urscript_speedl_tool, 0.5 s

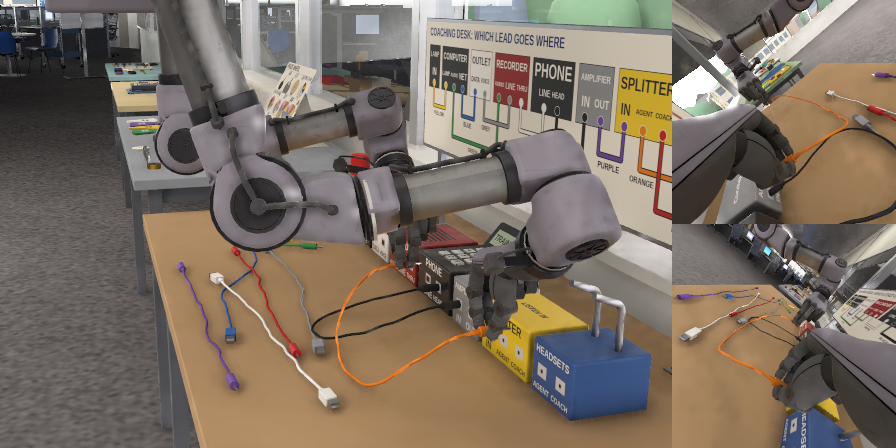R 186 380 950, -6 98 21, -30 -22 93, 7, tips 15 37 124, 21 59 125, 5 58 125, -12 43 55, -28 40 50. L 100 381 1224, 6 98 -21, -23 22 95, 6, tips 15 -36 124, 21 -58 125, 5 -57 125, -12 -43 56, -28 -40 51. Base. Camera 1291, 0 26 97, 100 0 0

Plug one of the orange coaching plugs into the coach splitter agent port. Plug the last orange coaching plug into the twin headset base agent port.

speedl(in_tool([-0.017, -0.013, 0.075, -0.01, -0.13, -0.05]), a=5) # right
rq_move(255) # right
set_thumb([0.000, 0.000, 0.000]) # right
set_index([0.000, 0.000, 0.000]) # right
set_middle([0.000, 0.000, 0.000]) # right
set_ring([0.000, 0.000, 0.000]) # right
set_little([0.000, 0.000, 0.000]) # right
speedl(in_tool([0.000, 0.000, 0.000, 0.00, 0.00, 0.00]), a=5) # left
rq_move(255) # left
set_thumb([0.000, 0.000, 0.000]) # left
set_index([0.000, 0.000, 0.000]) # left
set_middle([0.000, 0.000, 0.000]) # left
set_ring([0.000, 0.000, 0.000]) # left
set_little([0.000, 0.000, 0.000]) # left
set_base([0.000, 0.000, 0.000])
